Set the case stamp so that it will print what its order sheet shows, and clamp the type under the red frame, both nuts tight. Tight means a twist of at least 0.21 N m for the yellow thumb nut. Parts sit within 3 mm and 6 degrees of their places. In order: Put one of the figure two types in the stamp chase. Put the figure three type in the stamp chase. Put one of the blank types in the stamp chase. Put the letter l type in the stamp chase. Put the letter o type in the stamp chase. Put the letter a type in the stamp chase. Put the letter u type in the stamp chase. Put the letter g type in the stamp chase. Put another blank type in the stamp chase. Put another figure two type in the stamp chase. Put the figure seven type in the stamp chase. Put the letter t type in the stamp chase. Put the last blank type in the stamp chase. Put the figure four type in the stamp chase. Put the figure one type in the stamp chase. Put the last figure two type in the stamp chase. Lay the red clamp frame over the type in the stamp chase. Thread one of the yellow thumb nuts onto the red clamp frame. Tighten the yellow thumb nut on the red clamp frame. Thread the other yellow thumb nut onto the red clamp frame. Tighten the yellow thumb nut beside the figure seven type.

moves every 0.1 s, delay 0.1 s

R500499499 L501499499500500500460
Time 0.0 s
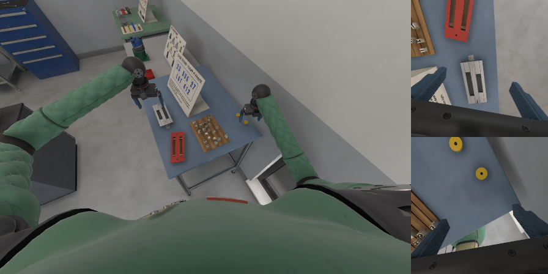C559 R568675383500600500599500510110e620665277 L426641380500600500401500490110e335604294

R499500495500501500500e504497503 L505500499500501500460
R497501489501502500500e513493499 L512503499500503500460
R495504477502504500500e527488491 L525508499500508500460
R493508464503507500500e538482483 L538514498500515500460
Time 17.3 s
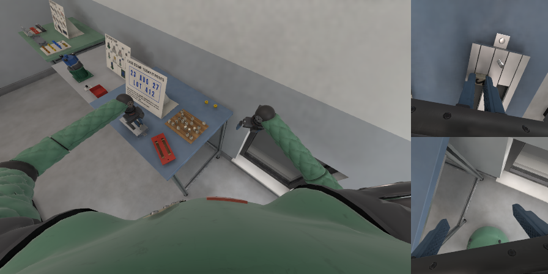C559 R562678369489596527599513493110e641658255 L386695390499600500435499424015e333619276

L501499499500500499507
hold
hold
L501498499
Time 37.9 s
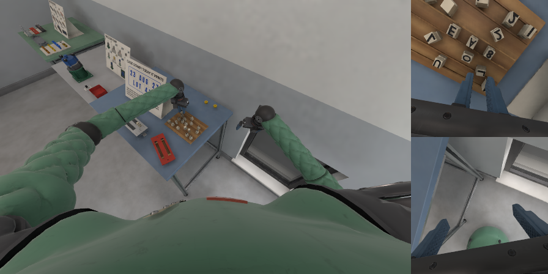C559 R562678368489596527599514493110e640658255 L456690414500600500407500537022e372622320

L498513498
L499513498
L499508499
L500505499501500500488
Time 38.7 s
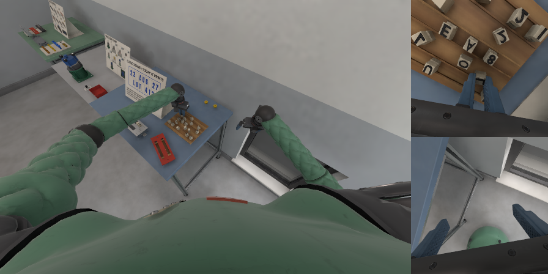C559 R562678368489596527599514493110e640658255 L456696414500600500406499535015e374625319

L499491499500500500494
L498483499
L495474497
L489470493500498500500
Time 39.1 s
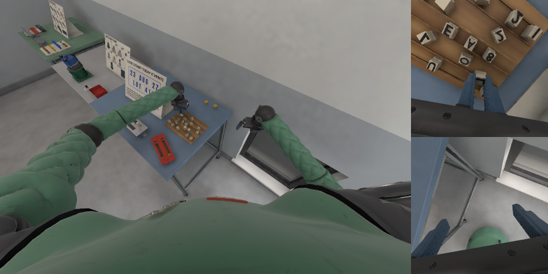C559 R562678368489596527599514493110e640658254 L456692414500600501407499535015e373624319

L474473485500492500500e478490491
L461482478499484499500e469494480
L449490473499477499500e463498470
L445496470500474500500e464501465
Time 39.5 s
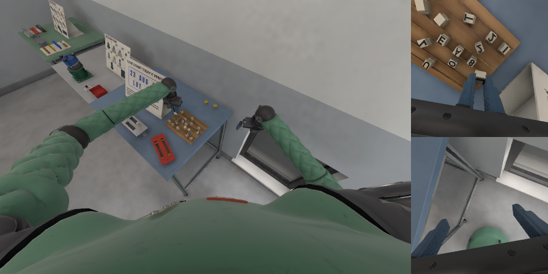C559 R562678368489596527599514493110e640658254 L444683408500600500402500520015e362620314

L443498471500473500500e465500463
L441499472500473500500e466498462
L442499476500474500500e469496465
L441499478500473500500e470494465
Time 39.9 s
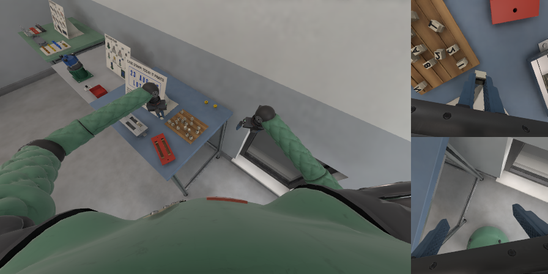C559 R562678368489596527599514493110e641658255 L421683397500600501402500482015e347620298

L441499480499473500500e473493467
L439499482499473500500e475491468
L438499484500473500500e477490469
L440502485500474500500e481491471
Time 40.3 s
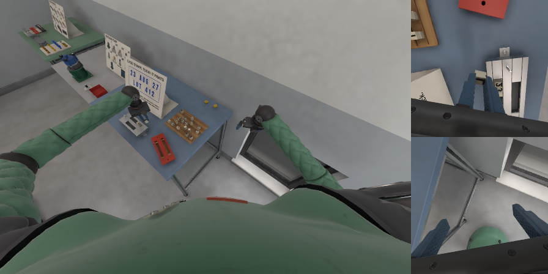C559 R562678368489596527599514493110e641658255 L397683389500600500416500447015e334616282

L446507487500478500500e485493476
L456512490500484501500
L472516494500490501500
L487514497
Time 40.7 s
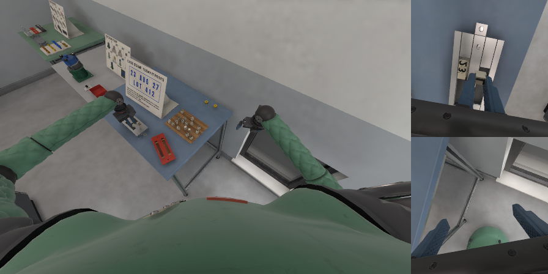C559 R562678369489596527599513493110e641658256 L376687385500600500434500425015e327612271

L498509498
hold
hold
hold
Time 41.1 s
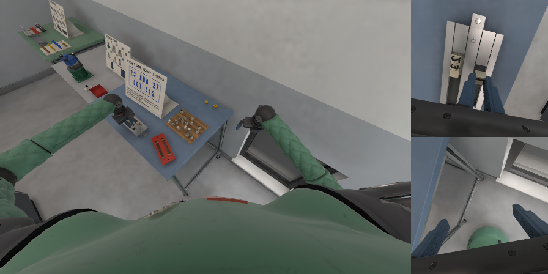C559 R562678369489596527599513493110e641658255 L374690384500600500435500424015e326613269

hold
L503501498
L505504498
L504505498
L502505498
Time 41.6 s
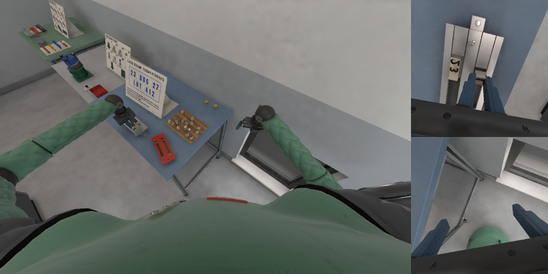C559 R562678369489596527599513493110e641658255 L375692384500600500435500424015e327613269

L502505499
L502505499
L501504499
L501503499
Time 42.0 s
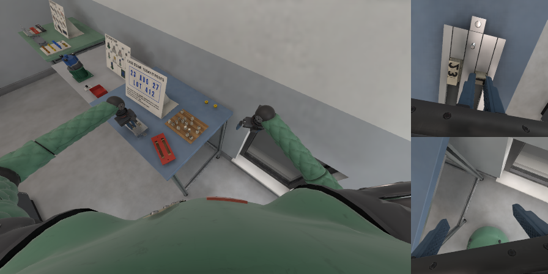C559 R562678369489596527599513493110e641658255 L375695384500600500435500424015e327614269

L501501499
hold
hold
L501498499501500500515
L501498499501500500507
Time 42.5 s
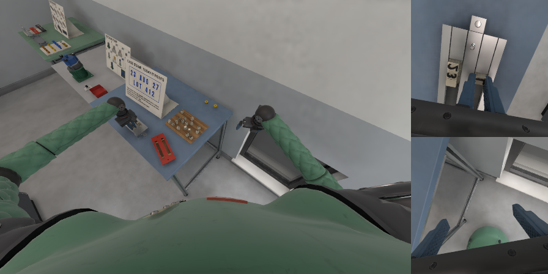C559 R562678369489596527599513493110e641658255 L375696384500600500435500424015e328615269

L501498500500500500500
hold
L501499499
hold
